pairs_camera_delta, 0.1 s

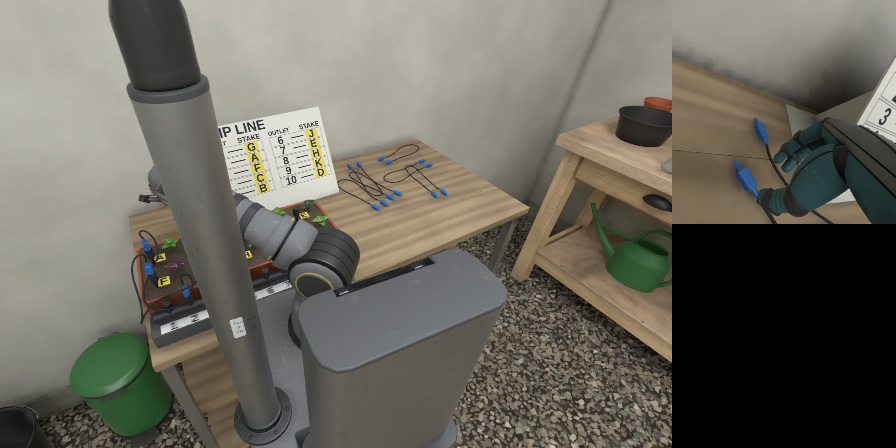R -436 -17 1070, -12 77 62, 13 -61 78, 29, tips 13 17 105, 18 59 106, 4 59 105. Base. Camera 1544, 0 -78 -63

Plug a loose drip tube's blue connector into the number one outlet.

position x=-1 y=+5 z=+6 rotation rx=+1.6 ry=+7.3 rz=+8.1 grip=-6 thumb thumb_x=+0 thumb_y=+4 thumb_z=+0 index index_x=+0 index_y=-3 index_z=+0 middle middle_x=+0 middle_y=-2 middle_z=+0 | base forward=+0 left=+0 turn_left=+0.0
